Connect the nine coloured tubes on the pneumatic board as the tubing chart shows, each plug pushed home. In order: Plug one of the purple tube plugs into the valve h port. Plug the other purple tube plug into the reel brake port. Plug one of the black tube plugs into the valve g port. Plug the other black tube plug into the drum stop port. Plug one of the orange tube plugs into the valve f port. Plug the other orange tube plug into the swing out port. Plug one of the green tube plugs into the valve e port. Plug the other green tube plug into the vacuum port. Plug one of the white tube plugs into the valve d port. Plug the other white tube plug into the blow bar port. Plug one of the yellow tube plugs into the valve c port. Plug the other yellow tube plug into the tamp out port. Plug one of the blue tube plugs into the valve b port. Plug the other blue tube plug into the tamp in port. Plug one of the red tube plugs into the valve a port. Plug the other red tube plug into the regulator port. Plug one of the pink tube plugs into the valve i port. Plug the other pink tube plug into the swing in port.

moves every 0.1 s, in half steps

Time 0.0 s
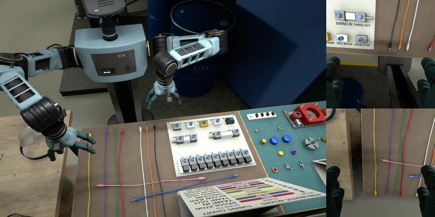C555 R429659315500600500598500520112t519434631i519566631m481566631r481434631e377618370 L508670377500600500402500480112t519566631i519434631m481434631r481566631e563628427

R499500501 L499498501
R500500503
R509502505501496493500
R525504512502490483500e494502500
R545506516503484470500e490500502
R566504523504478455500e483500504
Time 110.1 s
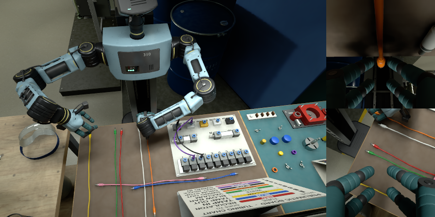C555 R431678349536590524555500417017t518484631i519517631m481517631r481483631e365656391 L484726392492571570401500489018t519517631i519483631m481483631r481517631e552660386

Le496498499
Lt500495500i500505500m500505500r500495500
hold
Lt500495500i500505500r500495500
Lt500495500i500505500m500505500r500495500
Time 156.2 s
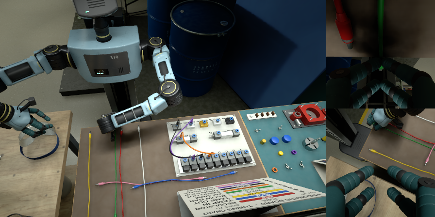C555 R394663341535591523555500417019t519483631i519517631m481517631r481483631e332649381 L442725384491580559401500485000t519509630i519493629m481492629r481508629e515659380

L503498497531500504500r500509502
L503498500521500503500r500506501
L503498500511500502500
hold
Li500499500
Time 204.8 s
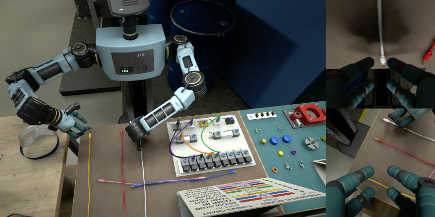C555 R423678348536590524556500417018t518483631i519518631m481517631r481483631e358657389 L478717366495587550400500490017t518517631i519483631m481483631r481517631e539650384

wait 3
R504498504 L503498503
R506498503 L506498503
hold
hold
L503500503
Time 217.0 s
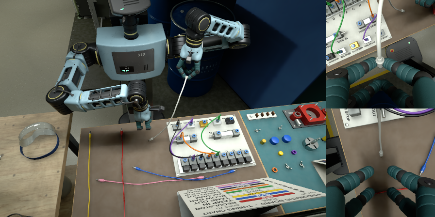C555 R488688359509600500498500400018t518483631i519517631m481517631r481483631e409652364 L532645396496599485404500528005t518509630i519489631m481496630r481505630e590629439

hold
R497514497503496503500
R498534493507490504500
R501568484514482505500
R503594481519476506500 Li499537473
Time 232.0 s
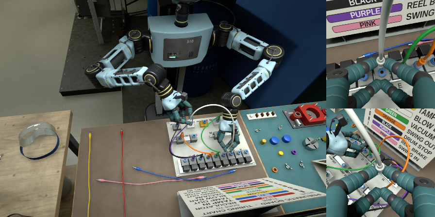C555 R529665350557570458441500419005t519489630i519510630m481505631r481495631e435657403 L581705339499571430400504506005t518510630i519489631m481496630r481505630e635649430

R500498503500500500500 L499466504
hold
hold
hold
hold
L500512506501498499500
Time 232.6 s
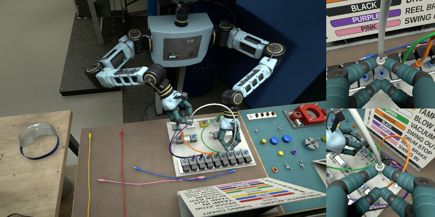C555 R529665350557571458441500419005t519489630i519510630m481505631r481495631e435657403 L581702339499572430400504506005t518510630i519489631m481496630r481505630e635647431

L500524508
Ri501486493 L500538508
Ri501486493 L500544506
Ri501486493 L500542503
Ri501486493 L500540503t501478489i499537473
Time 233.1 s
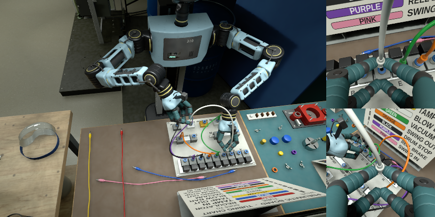C555 R529665350557571458441500419005t519489630i519510630m481505631r481495631e435657403 L581709340500572431400505505005t518510630i519489631m481496630r481505630e634650430

Ri501486493 L500532503i499536473
Ri501486493 L499526504i499536473
Ri501486493 L500516503t500478488i499536473
Ri501486493 Li499536473
Ri501486493 Li499536474
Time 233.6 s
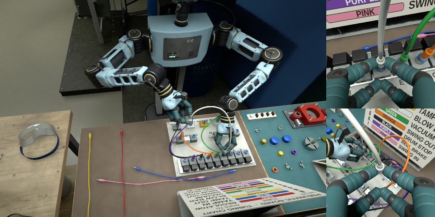C555 R529665350557570458441500419005t519489630i519510630m481505631r481495631e435657403 L581713340500572431400505505005t519510631i519490630m481496630r481505630e634652429

Ri501486493 Li499536474
Ri501486493 Li499536474
Ri501486493 Li499536474
Ri501486493 L501506501i499536474
Ri502486493 L501510501501500501500i499536474
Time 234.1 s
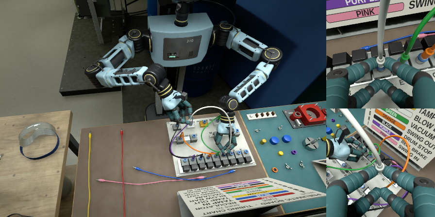C555 R529665350557571458441500419005t519489630i519510630m481505631r481495631e435657403 L581714340500572430400505505005t519510631i519490630m481496630r481505630e634652429

Ri502486493 L503516500i499536474
Ri502486493 L504518501
Ri502486493 L503518503
Ri502486493 L503522503
Ri502486493 L501526501
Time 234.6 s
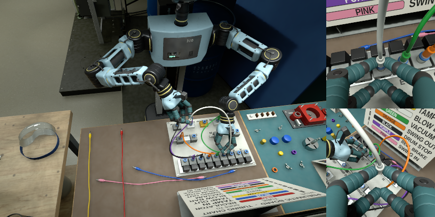C555 R529664350557570458441500419005t519489630i519510630m481505631r481495631e435657403 L581715340499571430400504505004t519510630i519490630m481496630r481505630e634653429

Ri502486493 L503528500
Ri502486493 L503530500503500500500t499476486i500535476
Ri502486493 L501530501
Ri502486493 L501532501
Ri502486493 L501502499500500500500
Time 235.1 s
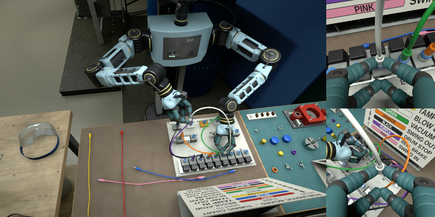C555 R529664350557570458441500419005t519489630i519510630m481505631r481495631e435657403 L581718341499571430400504505001t519507629i519490630m481496630r481505630e634655429

Ri502486493 L503488494500500500500
Ri502486493 L503488494t499479488i500533478
Ri502486493 Lt500480489i500532479m500530477r500470478
Rt500509496i502486493 Lt501485493i500526485m500526483r500475483
Ri502486493 Lt501489495i500520489m500521487r500480487
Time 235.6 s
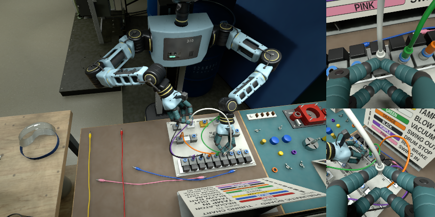C555 R529665350557571458441500419005t519489630i519510630m481505631r481495631e435657403 L581717341499571430400504505000t518506629i519494629m481496630r481505630e634655430

Ri502486493 L500494494500500500500t501492496i500512494m500516491r500485491
Ri502486493 L500494494503500500500t501493497i499510496m500513493r500487493
Ri502486493 L500492494t501497499i499503499m500507496r500493496
Ri502486493 Lt501498500i499502500m500505498r500494498
Ri502486493 L500492494i499503499m500506497
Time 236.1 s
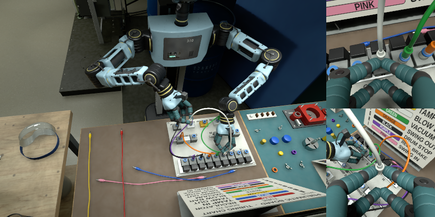C555 R529665350557571458441500419005t519489630i519510630m481505631r481495631e435657403 L581717341499572431400504506000t518507629i519493629m481495630r481507630e634654430

Ri502486493 L500492494i499503499
Ri502486493 Li499503499
Ri502486493 Li499503499
Ri502486493 Li499503499
Ri502486493 Li499503499
Ri502486494 Li498503499
Ri502486494 L499500501500500500500i498503499
Ri502486493 Li498503499
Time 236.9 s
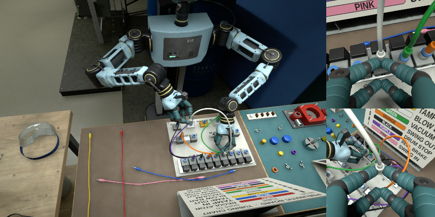C555 R529665350557571458441500419005t519489630i519510630m481505631r481495631e435657403 L581717341499573431400504506000t518508630i519493630m481495630r481507631e634654430

Ri502486493 Li498503499
Ri502486493 Li498503499
Ri502486493 L499498501t500497499i498504499
Ri502486493 Lt500496499i498504499r500493497
Ri502486493 Li498504498m500507497
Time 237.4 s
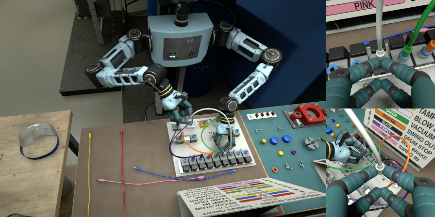C555 R529665350557571458441500419005t519489630i519510630m481505631r481495631e435657403 L581717341499573431400504506000t518507630i519493630m481495630r481507631e634654430

Rm500484491r500515491 Li498505498
hold
Rm500485491r500514491 L500498503
Rm500486491
Rr500514492 Lm500506497
Rr500513492
Rm500487492 Lr500494497
L500496497t500499500i500501500m500502499r500498499
Rm500486492r500514493 L500494492t500501500i500499500m500498500r500502500
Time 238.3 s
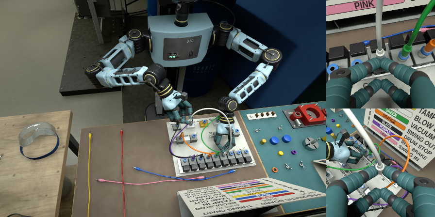C555 R529665350557571458441500419005t519489630i519510630m481505629r481494629e435657403 L581717341499573431400504506000t518506630i519494630m481495630r481507631e634654430

L501492490497500500500t500503500i500496500m500496500r500504500
Rm500485493r500515493 Lt500506500i500494500m500494500r500506500
Lt500508500i500491500m500491500r500507500
Lt501508501i500492501
Rm500484492 Lt501507501
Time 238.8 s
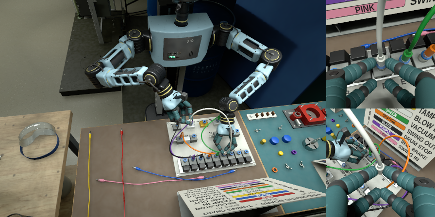C555 R529665350557571458441500419005t519489630i519510630m481505630r481494629e435657403 L581716340499572430400504506013t518514630i519485630m481486631r481515631e634654430

Rr500516493 Lt500502501i500499501
hold
Ri502486494m500483492 Li500500501m500499500r500501500
Ri502486494r500516492 L500496506i500499500
Ri502486494 L500490511
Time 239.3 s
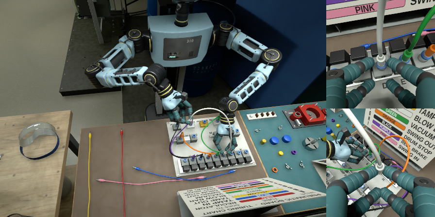C555 R529665350557571458441500419005t519489630i519510630m481505631r481494630e435657403 L581716340499572430400504506017t518517631i519483631m481483631r481516631e634654430

Ri502486493 L501476523
Ri502486493 L500462535
R505498510i502486493 L501444552t500501500
R512498519501504501500i502486494 L501432566
R527498538503506503500i502486494 L501418579
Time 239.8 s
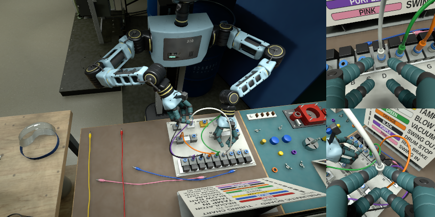C555 R530665351557571458441500420005t519489630i519510630m481505631r481494630e435657403 L581708347499572430400504506018t518517631i519483631m481483631r481517631e639651434

R543496556503512506500i503486494 L501406591
R559496578505514507500i503486493 L501400596503500500500
R573494594506518508500i503486493 L503396598e531454555
R583494608506520508500t500512495i502482491m500480488r500520489 L503396595510500498500
R587494612506522508500t500514493i502479488m500476485r500523486 L502394589517500499500
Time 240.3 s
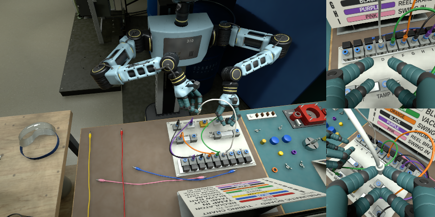C555 R541664365549575455433500426005t519489630i519510630m481505631r481495630e444653398 L582689365499572431400504506019t518517631i519483631m481483631r481517631e646643445

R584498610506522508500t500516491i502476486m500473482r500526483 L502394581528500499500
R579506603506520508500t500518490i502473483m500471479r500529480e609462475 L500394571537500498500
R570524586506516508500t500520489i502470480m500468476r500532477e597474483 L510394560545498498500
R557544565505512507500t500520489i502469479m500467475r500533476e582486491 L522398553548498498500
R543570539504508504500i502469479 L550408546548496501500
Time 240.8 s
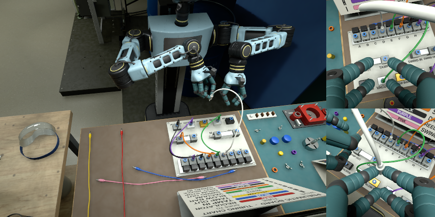C555 R557667385538579452424498436003t519490629i519510629m481505630r481495630e465646394 L584668379500586450400503505019t518517631i519483631m481483631r481517631e646633450

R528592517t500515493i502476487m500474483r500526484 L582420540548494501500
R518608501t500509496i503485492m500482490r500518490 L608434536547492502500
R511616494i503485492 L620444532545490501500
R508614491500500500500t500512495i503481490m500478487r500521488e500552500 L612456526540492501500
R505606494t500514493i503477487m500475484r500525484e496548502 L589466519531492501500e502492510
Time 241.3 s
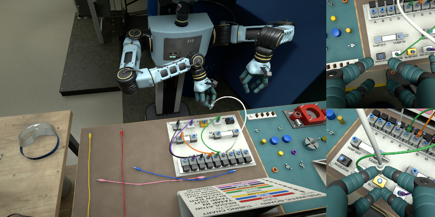C555 R561688385536580452422498437004t519490630i519510630m481505631r481495630e468655393 L604656387500598478400500501019t518517631i519483631m481483631r481517631e647632454

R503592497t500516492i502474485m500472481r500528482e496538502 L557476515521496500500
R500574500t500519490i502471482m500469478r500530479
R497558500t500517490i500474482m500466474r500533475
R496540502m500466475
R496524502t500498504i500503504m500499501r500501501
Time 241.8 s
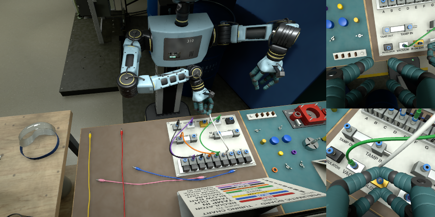C555 R562703385536580452422498437000t519494628i519504627m481504630r481495630e468662393 L611653389500599487400500499019t518517631i519483631m481483631r481517631e647631455

Rm500496501r500503501
Rt500500502i500501503m500495500
Rt500505500i500497501r500507499
Rt500503500i500498500m500497498r500504498
Rt500509495i500486493m500485491r500516491
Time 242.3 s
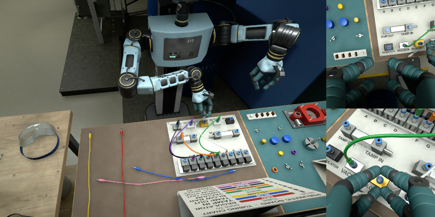C555 R562705385536580452422498437000t519494632i519507632m481506633r481494633e468662393 L611653389500599487400500499019t518517631i519483631m481483631r481517631e647631455

Rt500507496i500488494m500488493r500512493
Rt500517490i500474484m500474483r500526483
Rm500474483r500526483
Rt500510495i500484491m500483490r500517490
Rt500502499i500495497m500494496r500506496
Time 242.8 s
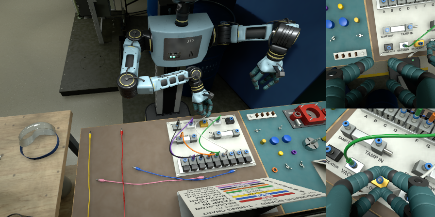C555 R562705385536580452422498437000t519495630i519505631m481505632r481495631e468662393 L611653389500599487400500499019t518517631i519483631m481483631r481517631e647631455

Rt500501499i500497498m500496497r500504497
Rt500501499i500497498
Rm500496498r500504498
hold
hold
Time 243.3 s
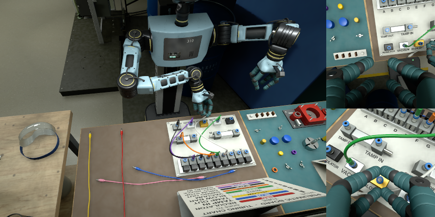C555 R562705385536580452422498437000t519493630i519506631m481507631r481494631e468662393 L611653389500599487400500499019t518517631i519483631m481483631r481517631e647631455

Rr500504498
hold
Rm500496498
R497496503t500501499i500497498m500497498r500503498 L494500497497500500500t500502500i500498500m500498500r500503500
R493488507t500496500i500503499m500503499r500497499 L485500486493502499500
R489474512t500490500i500510500m500510500r500489500 L472504469486502501500r500502500
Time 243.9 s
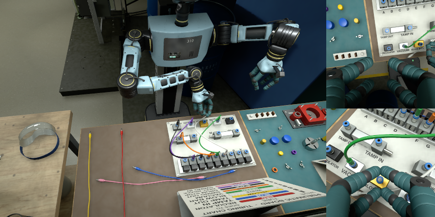C555 R562704385536580452422498437000t519492630i519507630m481507631r481493630e467662393 L611653388500599486400500499021t518519631i519481631m481482631r481518631e647631455

R484458521t500488501i500513501m500513501r500486501 L451508444475504501500
R478440526500498500500i500510501m500510501r500490501 L434512424465506503500
R474422528499494499500t500497500m500505500 L422514407458508502500
R473406529498490496500i500501500m500501500r500499500e475458501 L415516398452508502500
R473394529497484494500t500501500e465452503 L412516392449508502500
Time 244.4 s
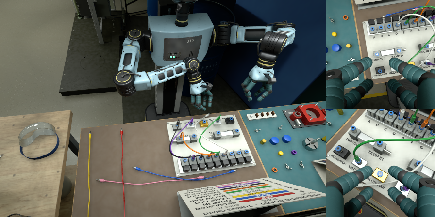C555 R558692389538579453424498435022t519481631i519519631m481519631r481481631e464658393 L599656372499594465400500503023t518519631i519481631m481481631r481519631e644631448

R471386525497478492500i500499500m500499500r500501500 L413520393451508504500
R467384521495474490500 L416524396451508504500e473508456
R458390510494472489500 L427534406456508503500
R439410493494470489500i500499500r500501500 L440556423465506503500
R418430471494466486500t500501500m500499500r500501500 L459580444476504502500
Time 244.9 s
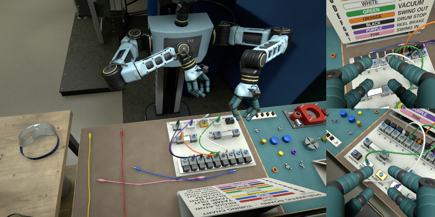C555 R551670392551575458436501423020t519482631i519518631m481518631r481482631e453650395 L584661351495579439400500508023t518519631i519481631m481481631r481519631e638632439

R397452449494462486500r500501500 L476604461
R383466436492460485500 L488618475
R375474429492458485500 L492626482
R372478426492458485500 L497624486497502500500
R374478425492460485500 L498618487e495540485
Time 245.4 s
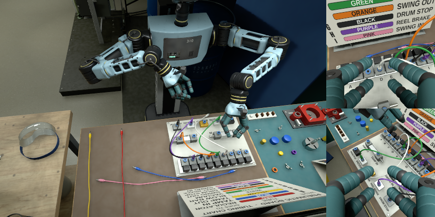C555 R530663381568568472459502409018t519483631i519517631m481517631r481483631e424657411 L581684344494576435400500509023t518519631i519481631m481481631r481519631e638641435

R376478425491460483500 L500606489
R381478426492462485500 L498586487
R392480434492464485500 L498568485
R414482446494472489500e491500513 L499552480
R440488464495480490500e499498501 L500542476
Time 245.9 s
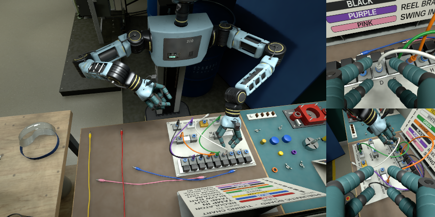C555 R507659367580559488484501401018t519483631i519517631m481517631r481483631e415660422 L580701341494576435400500509023t518519631i519481631m481481631r481519631e636647432

R467492480 L499536475
L499530477
L499522483
L500514489
hold
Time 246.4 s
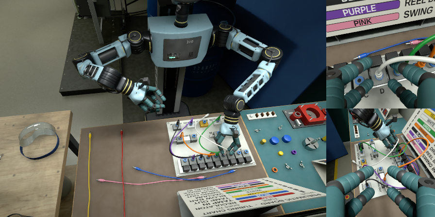C555 R503658364582557491489500401018t519483631i519517631m481517631r481483631e415660423 L580708336494576435400500509023t518519631i519481631m481481631r481519631e633651429

hold
L501500501
Lt500495500i500505500m500504500r500496500
hold
L501500501t500495500i500505500r500496500
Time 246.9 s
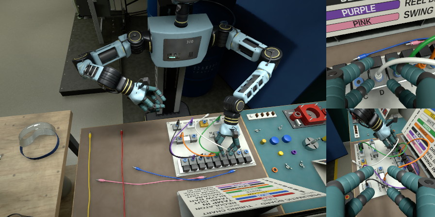C555 R503658364582557491489500401018t519483631i519517631m481517631r481483631e415660423 L580708336494575435400500509016t518516631i519484631m481484631r481517631e633651428

Lt500495500i500505500m500504500r500496500
Lt500495500i500505500m500504500r500496500
Lt500495500i500505500m500504500r500496500
Lt500495500i500505500m500504500r500496500
Lt500495500i500505500m500504500r500496500
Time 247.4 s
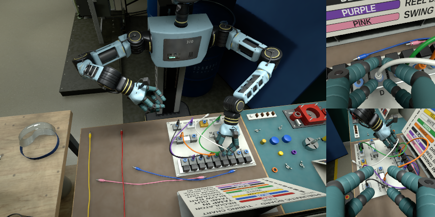C555 R503658364582557491489500401018t519483631i519517631m481517631r481483631e415660423 L580708335494575435400500509001t518508631i519491631m481489631r481511631e633651428

Lt500496500i500505500m500504500r500496500
Lm500504500r500496500
Lm500504500r500496500
Lt500497498i500504498m500501499r500498499
Lt500495498i500507497m500504498r500496498
Lr500496498
Lt500495498i500507497
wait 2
L502492504
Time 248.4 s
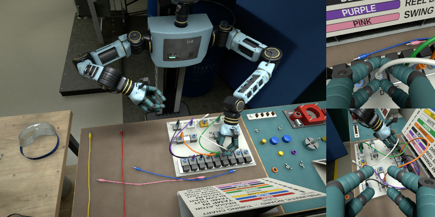C555 R503658364582557491489500401018t519483631i519517631m481517631r481483631e415660423 L580708335494575435400500509000t518505631i519493632m481493631r481506630e633651428

L500482506t500496498i500506497
L502464507
L502446510t500497498
L503432511t500496498i500507497m500505498r500495498
L502424515t500492497i500512495m500510496r500491496
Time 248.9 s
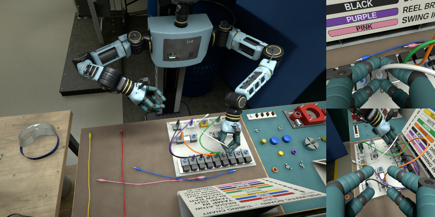C555 R503658364582557491489500401018t519483631i519517631m481517631r481483631e415660423 L580702336494575435400500509000t518506631i519493631m481493630r481506630e634648430

L502418518t500490495i500515493m500512494r500488494
L501416525503500500500
L499410534t501490495
L496410543506500500500m500511495
L493410546506500500500
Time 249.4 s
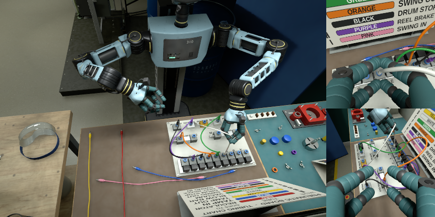C555 R503658364582557491489500401018t519483631i519517631m481517631r481483631e415660423 L580685341494576436400500509000t519505631i519494631m481494630r481506630e636642433

L493412546507500498500e502460515
L493412546507500498500e499458516
L495412547507500498500
L495410550507500501500
L495408550506500500500
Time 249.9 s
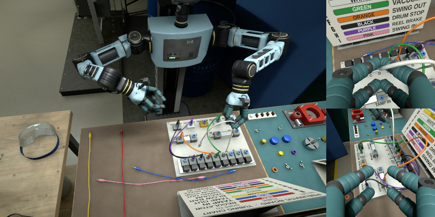C555 R503658364582557491489500401018t519483631i519517631m481517631r481483631e415660423 L579668350494579439400500509000t519505631i519494631m481494630r481506630e636634437

L495410550506500500500
L495414547506500500500
L495430538506500500500
L497446530
L498466520
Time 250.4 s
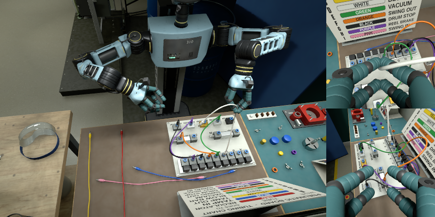C555 R503658364582557491489500401018t519483631i519517631m481517631r481483631e415660423 L578653358494581442400500509000t519505631i519494631m481494630r481506630e636629439

hold
hold
hold
hold
hold
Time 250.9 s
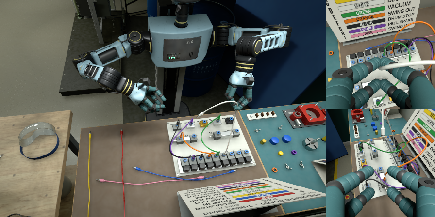C555 R503658364582557491489500401018t519483631i519517631m481517631r481483631e415660423 L578651359495582443400500509000t519505631i519494631m481494630r481506630e636628439

hold
hold
hold
hold
hold
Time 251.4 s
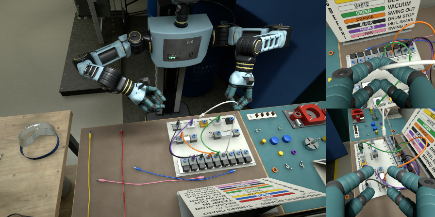C555 R503658364582557491489500401018t519483631i519517631m481517631r481483631e415660423 L578651359495582443400500509000t519505631i519494631m481494630r481506630e636628439

hold
hold
hold
hold
hold
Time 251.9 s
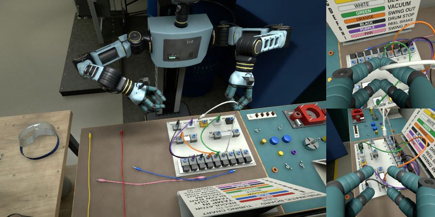C555 R503658364582557491489500401018t519483631i519517631m481517631r481483631e415660423 L578651359495582443400500509000t519505631i519494631m481494630r481506630e636628439

hold
hold
hold
hold
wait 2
R510496507500506500500
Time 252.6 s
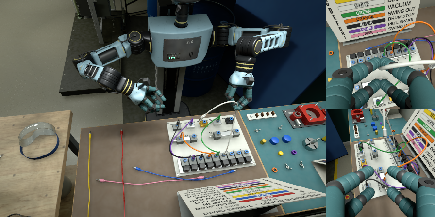C555 R503658364582557491489500401018t519483631i519517631m481517631r481483631e415660423 L578651359495582443400500509000t519505631i519494631m481494630r481506630e636628439

R520490510500512500500
R539480517499524501500
R553472525499536501500 L502496504500500500500
R568466530499544501500
R575464531500550500500
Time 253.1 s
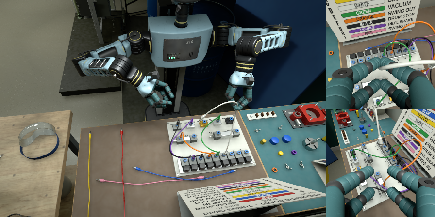C555 R512654367577558474469500405018t519483631i519517631m481517631r481483631e415658422 L578651359495582443400500509000t519505631i519494631m481494630r481506630e635628439

R576462532499550499500
R575464531499548499500
R561470526499540499500
R546476521500530497500
L499498504
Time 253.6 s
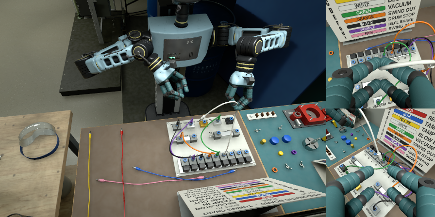C555 R524648371567558453443500418018t519483631i519517631m481517631r481483631e422653414 L578651359495582443400500509000t519505631i519494631m481494630r481506630e635628439

R512492508
hold
hold
hold
hold
R503498500500498506500
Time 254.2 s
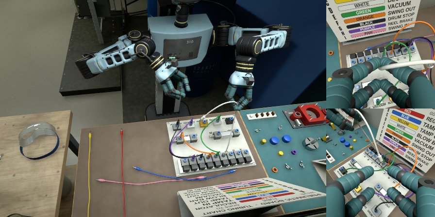C555 R525648371566558452442500419018t519483631i519517631m481517631r481483631e423652412 L578651359495582443400500509000t519505631i519494631m481494630r481506630e635628439

R505498494502492510500
R512498487504484520500
R516500479507476528500
R522500476509470535500
R524500473509468538500
